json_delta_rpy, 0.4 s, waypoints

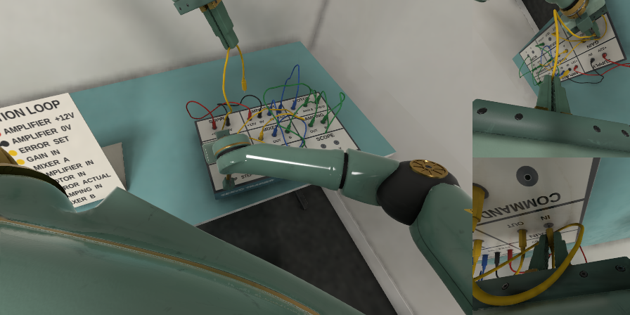R 421 217 90, 48 45 -76, -68 73 0, 11. L 479 209 373, 9 -47 -88, 8 88 -46, 3. Base. Head 26 60. Camera 134 29 606, 45 21 -87, 43 -90 0

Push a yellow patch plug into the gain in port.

{"right": {"position": {"x": 0.9, "y": -0.5, "z": -15.3}, "rotation": {"roll": -0.2, "pitch": 0.3, "yaw": 0.0}, "grip": 0.00}, "left": {"position": {"x": 0.2, "y": 0.1, "z": -0.2}, "grip": 0.00}, "base": {"forward": -0.1, "left": -0.1, "turn_left": 0.0}, "head": {"pan": -0.1, "tilt": 0.0}}
